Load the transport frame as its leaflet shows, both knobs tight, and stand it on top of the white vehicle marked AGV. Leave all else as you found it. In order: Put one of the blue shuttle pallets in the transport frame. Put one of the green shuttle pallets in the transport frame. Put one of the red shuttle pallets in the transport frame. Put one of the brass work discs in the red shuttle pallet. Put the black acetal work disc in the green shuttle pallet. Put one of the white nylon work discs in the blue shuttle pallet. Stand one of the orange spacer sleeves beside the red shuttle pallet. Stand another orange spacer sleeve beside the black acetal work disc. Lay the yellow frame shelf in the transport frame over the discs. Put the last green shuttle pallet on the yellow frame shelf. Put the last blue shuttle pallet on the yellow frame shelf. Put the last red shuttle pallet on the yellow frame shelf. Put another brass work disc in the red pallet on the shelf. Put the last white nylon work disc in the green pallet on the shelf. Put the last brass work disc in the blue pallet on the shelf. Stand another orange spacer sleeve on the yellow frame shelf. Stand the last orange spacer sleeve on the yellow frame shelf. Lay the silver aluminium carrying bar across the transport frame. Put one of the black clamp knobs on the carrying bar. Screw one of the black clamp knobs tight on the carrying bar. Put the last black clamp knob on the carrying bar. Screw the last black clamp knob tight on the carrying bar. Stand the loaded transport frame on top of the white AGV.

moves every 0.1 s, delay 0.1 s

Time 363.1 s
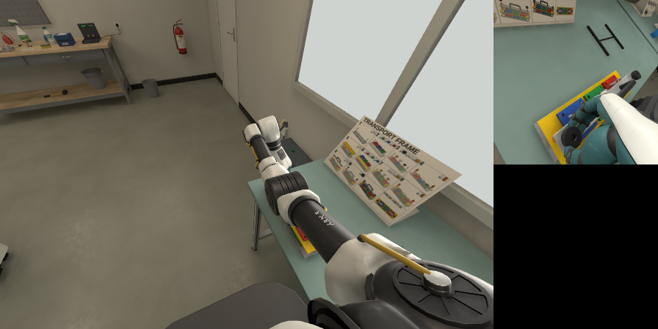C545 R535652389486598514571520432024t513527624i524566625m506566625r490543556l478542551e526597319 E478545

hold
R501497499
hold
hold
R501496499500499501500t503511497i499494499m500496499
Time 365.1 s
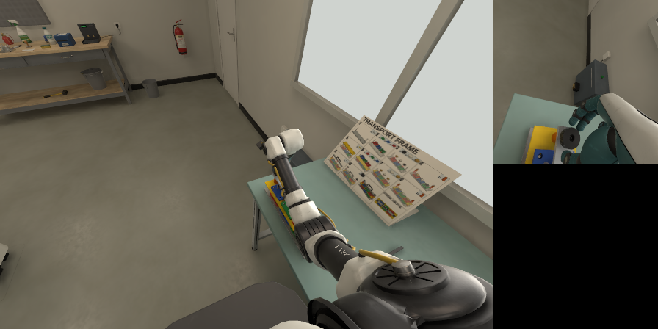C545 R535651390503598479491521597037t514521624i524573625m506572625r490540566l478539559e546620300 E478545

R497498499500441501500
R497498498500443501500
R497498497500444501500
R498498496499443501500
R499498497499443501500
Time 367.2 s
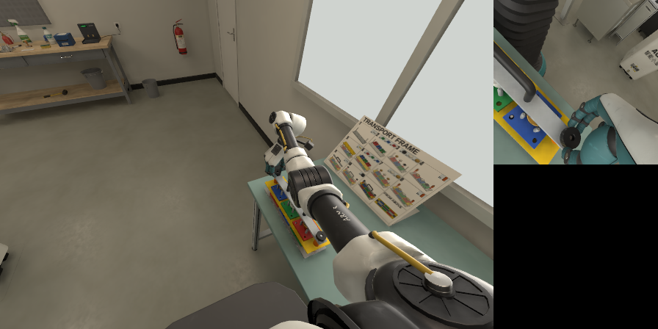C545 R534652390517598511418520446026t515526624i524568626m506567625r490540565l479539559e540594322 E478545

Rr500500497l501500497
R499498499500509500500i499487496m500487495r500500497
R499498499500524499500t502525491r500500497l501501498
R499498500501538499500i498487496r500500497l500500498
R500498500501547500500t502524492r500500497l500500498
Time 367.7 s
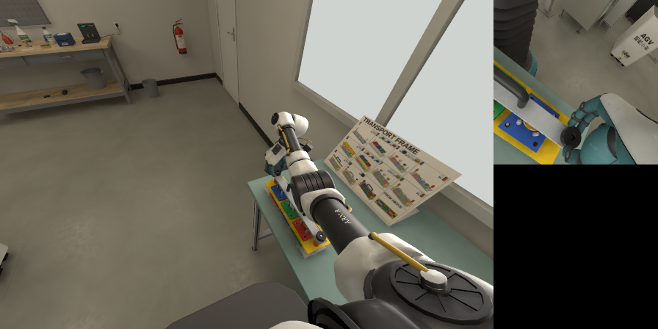C545 R535652390520598505406521472024t515527624i525567625m506566625r490540561l479540555e544600318 E478545

R500498500501553500500t502523493i498488497m499488496l500500498
R500498501500555500500t502522493i498489497m499489496r500501497l500501498
R500498501500556500500t502521493l500501498
R501498500500557500500t502520494i498490497m500490496
R501498500500558499500t502518495i498491498m500491497r499501499l500501499
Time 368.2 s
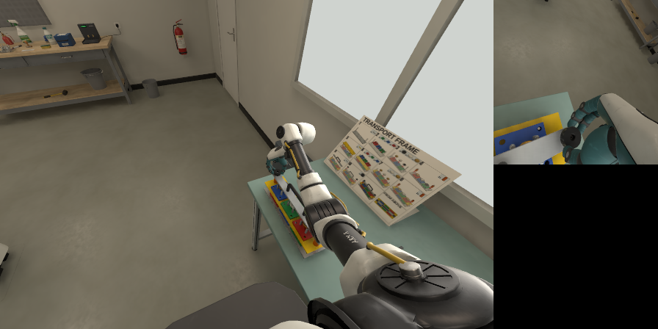C545 R535652390516598487424521561024t515527624i525567625m506566625r491541557l479541552e553614306 E478545

R501498500500558499500
R501498500500559499500t502513496i498494498m500494498r499501499l500501499
R501498499500561500500t502514496i498493498r500501499
R502498498500562500500t502516496m500493498r500502499
R502498498500562499500t502521494i498491498m500491497
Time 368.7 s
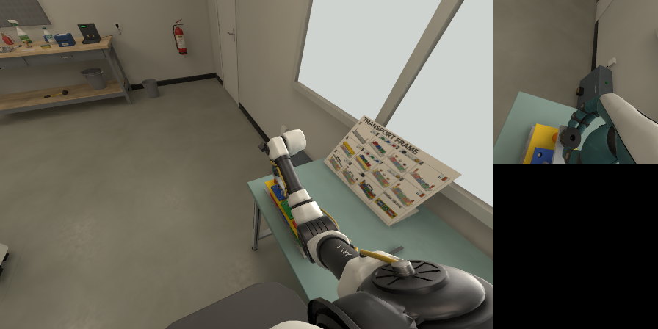C545 R535652390496598479515521597025t515526624i524567625m506566625r490543556l478542551e545620299 E478545

R501498498500562499500t503524492i498489497m500490496r500501500
R501498497499563499500
R501498497499564499500
R500498497499562499500t503523493
R499498497499563500500
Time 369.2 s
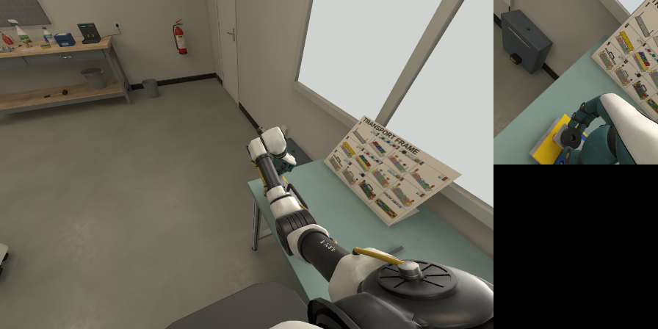C545 R535653390480598494593521531024t514526624i523566625m506565625r490543556l478542551e531615305 E478545

R499498497499562500500t503522493i499491497m500491497
R499498497499560500500t504521494
R498498497499553500500
R498498497499545500500
R499498497499529501500
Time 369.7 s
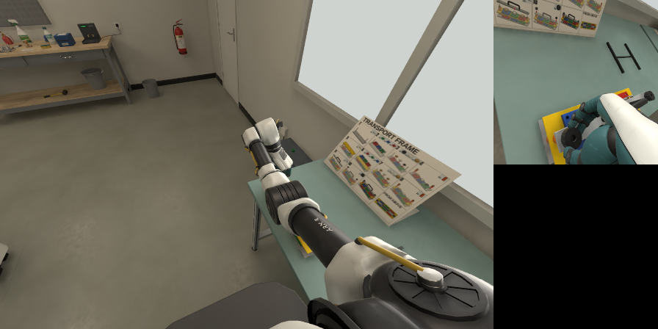C545 R535653389484598513578520441024t514527624i524566625m506566625r490543556l478542551e526599318 E478545

R500498498500513501500
hold
hold
R500496499t503513497i499494499m500494498
R500495499499497501500t501503500i500499500m500499500
R500495499499485501500t500499500i500501500m500501500
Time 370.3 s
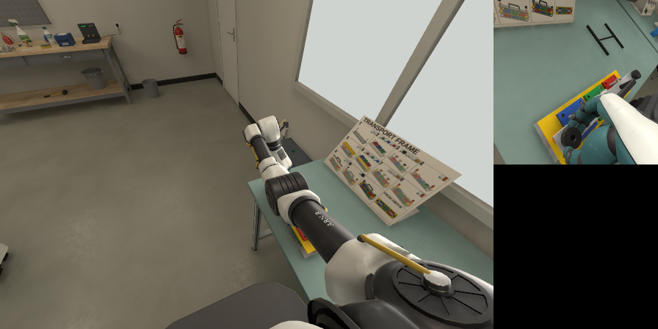C545 R535652389485598515571521432025t514526624i524567625m506566625r490543556l478542551e526597319 E478545

R500496499500471500500t500497500i500503500m500503500
R500498499500456500500t500494500i500506500m500505500r500499501l500500501
R500499499500446500500m500505500r500498503l500498504
R500498500500441500500t501497500i500502500r500497504l500499503
R500498500500438500500r500498506l500499504
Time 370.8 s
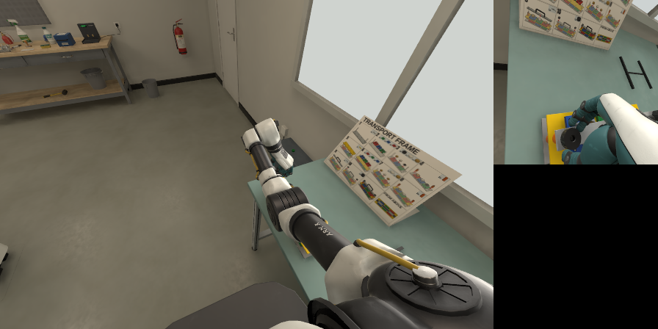C545 R535652389479598504596521480036t514521625i524572625m506572626r490542557l478542552e528607312 E478545

R500498501500438500500t501500500r500499504
R499499501500437500500i499500500l501498504
R498499501500437500500m501500500r500500502
R498499500500437500500i500501500r500500502l501499503
R497498500500438500500r500500502
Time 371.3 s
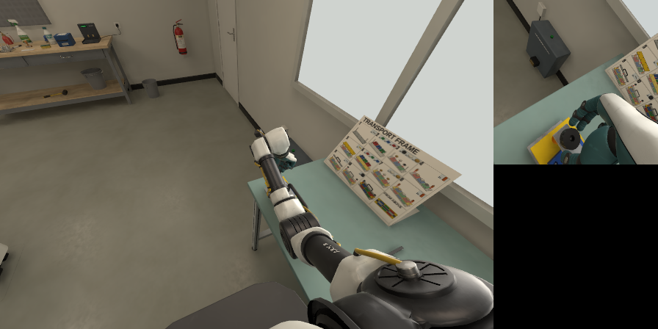C545 R535652390489598482552521583037t515520625i523572625m506573626r490540563l479539558e540620300 E478545

R497498499500438500500r500500502
R497498499500439501500
R497499498500440501500
R497498498500441501500
R497498498500443501500
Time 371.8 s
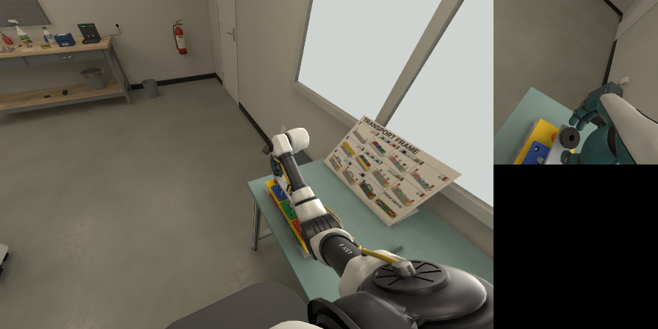C545 R535652390511598482452521585038t515520625i524573625m507573626r490540566l479539559e552616303 E478545

R497498498499444501500
R498498497499443501500
R498497496499444501500
R499497496500444501500
R499498496500446500500
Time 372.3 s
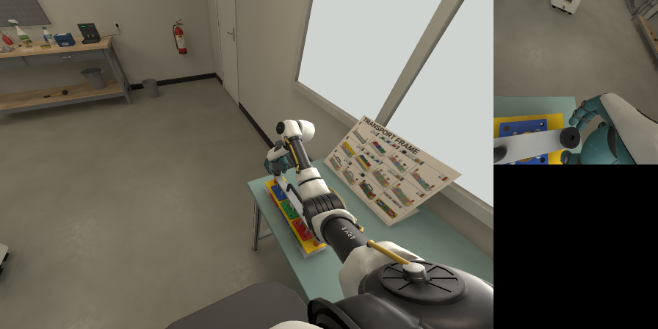C545 R534652390521598498402521506038t515520625i524573625m507573626r490540566l479539559e548604315 E478545

R499499497500453500500
R499500497500463500500
R500499497500479500500
R500498497500492500500
R500498498
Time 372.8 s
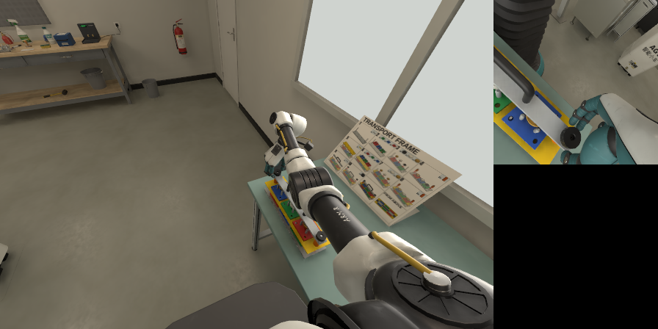C545 R535652389517598511418520447038t515520625i524573625m507573626r490540566l479539559e540594322 E478545

hold
Rt500502500i500499500m500498500
Rt500506500i500495500m500494500
hold
Rt500505500i500495500m500494500
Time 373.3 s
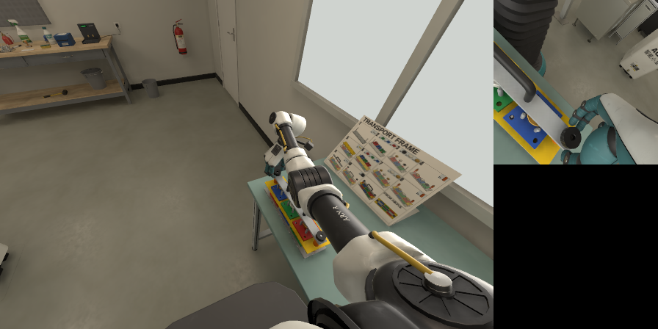C545 R534652389517598511418521447031t515524625i524570625m507569626r490540566l479539559e540594322 E478545

Rt500505500i500495500m500496500
Rt501508498i499496499m499496498
Rt502518495i499492498m499492497r500500497l500500498
Rt502524491i498489496m499490495l501500497
Rt502521493i499490497m500492497r500500497
R499497498500508500500t502521493i498488497m500490497r500500497l501501497
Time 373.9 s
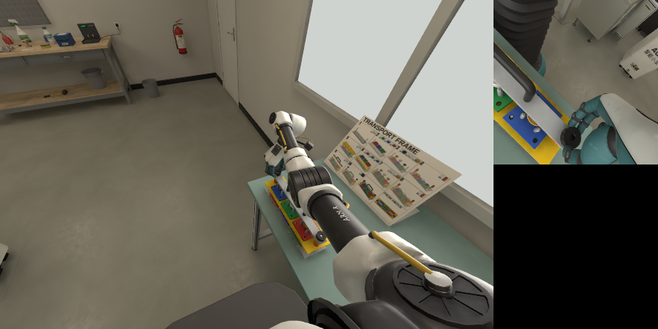C545 R534653389517598511418520447023t515528624i524567625m506565625r490540563l479539557e540594322 E478545

R499497499500523500500t502522493r500500497
R499497499501538499500l500500498
R500498500501547499500r500500497l500500498
R500498500501552500500t503519494i499490497m500492497l500500498
R500498500500556500500t503517495r500501497l500501498
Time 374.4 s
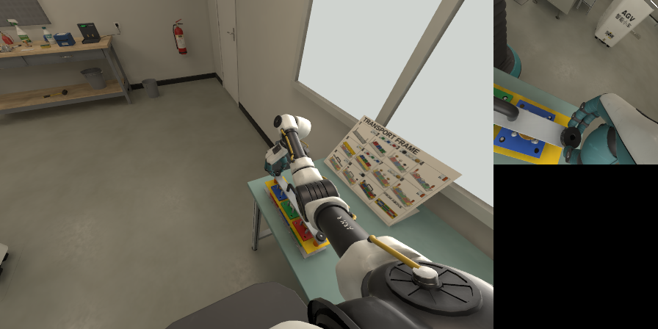C545 R534653390521598500402521498023t514528624i524567625m506565625r490540559l479540554e549606313 E478545

R501498500500557500500t503516496i499491498m500493498l500501498
R501498500500557500500i498492498
R501498500500557499500t503515496m500494498r499501499l500501499
R501498499500558499500t503514496
R501498499500559499500i499493498r499502499
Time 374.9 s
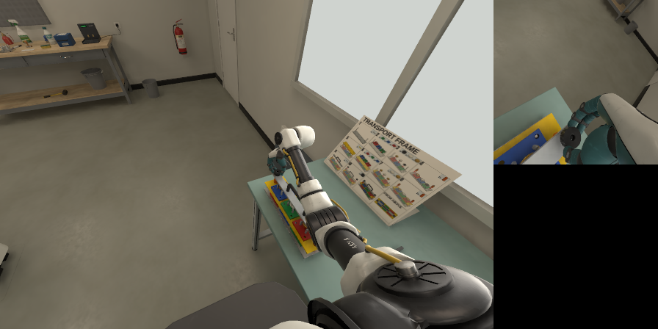C545 R535653390511598482445521581024t514527624i524567625m507565625r490541557l478541551e551617302 E478545

R501498499500561499500t503513497m499494498
R501498498500561499500
R501498498500563499500t503514496
R501498498500563499500t503515496
R501498497499563499500
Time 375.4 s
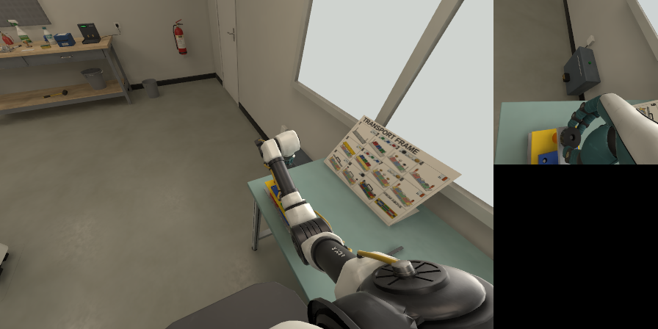C545 R535653390490598482546521587024t514527624i524567625m506565625r490543556l478542551e539620300 E478545

R500498497499562500500t503516496i499493498
R500498497499563500500
R499498497499563499500
R499498497499562499500i499493498
R498498497499561500500
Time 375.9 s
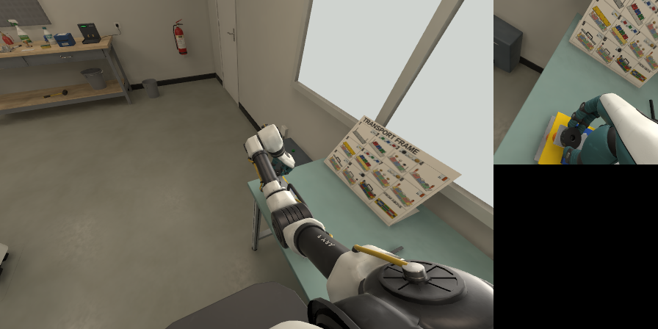C545 R535653389479598501598521499024t513527624i524566625m506565625r490543556l478542551e528609311 E478545

R498497497499554500500
R499497497499545500500
R499497498499529500500
R500497498499513500500
hold
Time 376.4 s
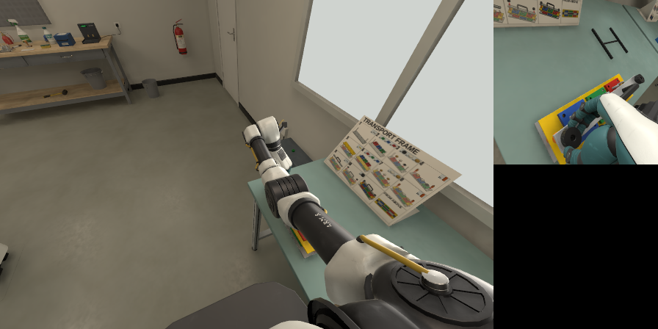C545 R535653389485598514571520433024t513527624i524567625m506565625r490543556l478542551e526597319 E478545

Rt505516496i498492498
hold
Rt503510498i499495499m500496499
R500496499t500502500i500499500m500499500
R500495499500495501500t499499500i501501500m500502500
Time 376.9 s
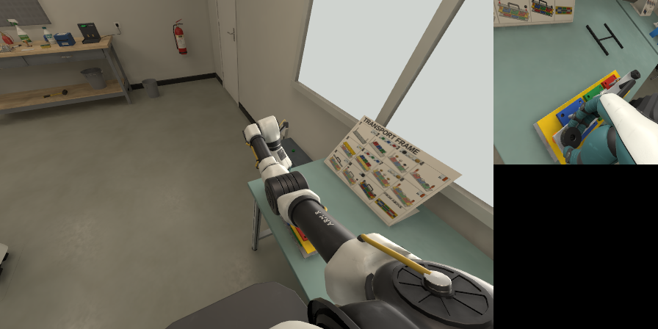C545 R535653389486598514570520432024t514527624i523567625m506565625r490543556l478542551e526596319 E478545

R500495499500482501500t500497500i501503500m500504500
R501496499500468500500t500494500i500506500m500507500r500500501l500500501
R500498499500454500500t501494500i500506500r500500503
R500499500500445500500t501497500i500502500m501504500r500499503l501498505
R500499500500439500500i500499500m501501500r500498507l500499503
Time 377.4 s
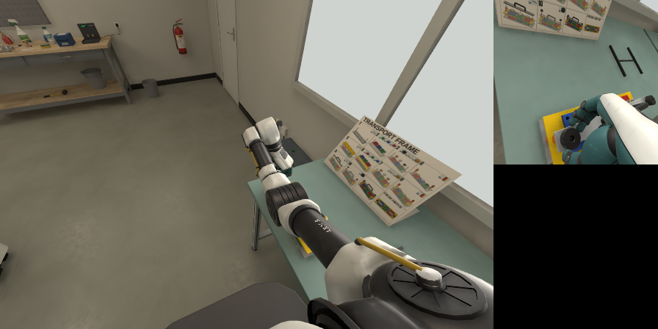C545 R535652389480598506594521474038t514521625i524574625m506573626r490542558l478541552e528608311 E478545

R500498500500438500500t501500500l501497504
R499498501500438500500r500500504l501498503
R499498501500438500500r500500502l501499503
R498499500500438500500r500500502
R498498500501437500500
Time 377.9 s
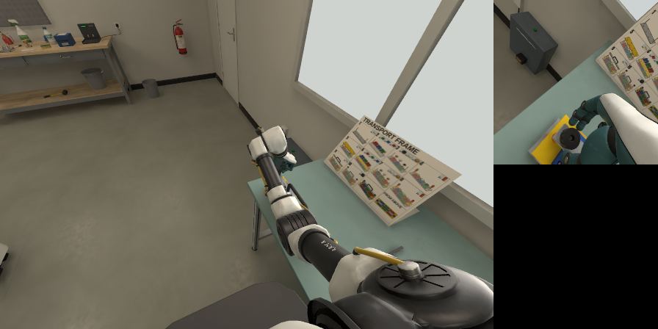C545 R535652390486598484566522572037t515521625i524572625m506573626r490541565l479538558e538619301 E478545

R497498500501437500500l500500501
R497498500500438500500
R497499499500439501500
R496498499500440501500
R497498498500442501500
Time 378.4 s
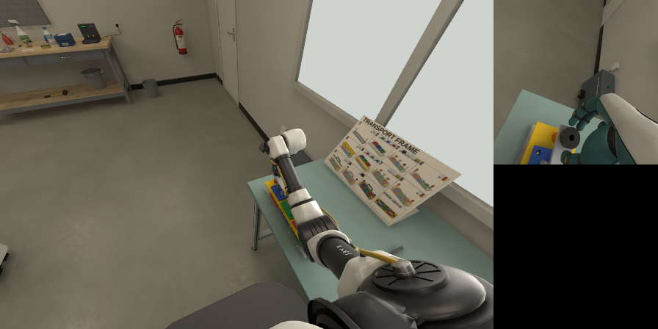C545 R535652390508598481467521592037t515521625i524572625m506573626r490540566l478538559e551618302 E478545

R497498497499442501500
R498498497499443501500
R498498497499443501500
R498498497500444501500
R498497496500445501500
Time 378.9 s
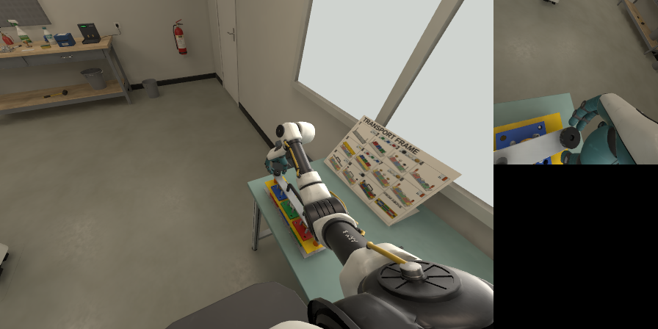C545 R534652390521598495405521521037t515521625i524572625m506573626r490540566l478538559e549607313 E478545

R499497496500447500500
R499499496500454500500
R499500497500465500500
R500499497500481500500
hold
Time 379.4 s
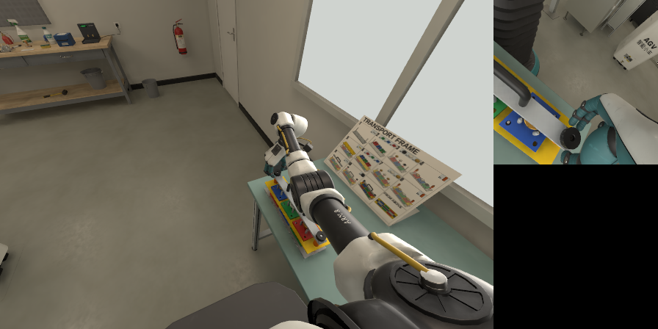C545 R534653389517598511417520448037t515521625i524572625m506573626r490540566l478538559e540594322 E478545

hold
hold
hold
Rt500505500i500496500m500495500
Rt500506500i500495500m500494500
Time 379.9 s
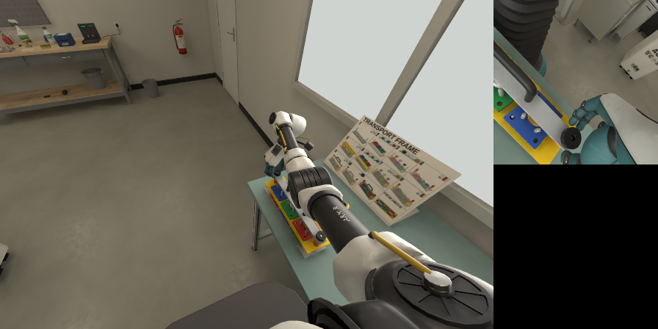C545 R534652389517598511418521447036t515521625i524571626m506572626r490540566l478538559e540594322 E478545

Rt500506500i500494500m500494500
Rt500501500i500497500
Rt501507498i499497499m500497498
Rt502516496i499493498m500493497r500500497l501501498
R499498498500501500500t502524493i498490497m499490496
R499498499500512500500t503525492i499489497m499490496r500500497l501501497
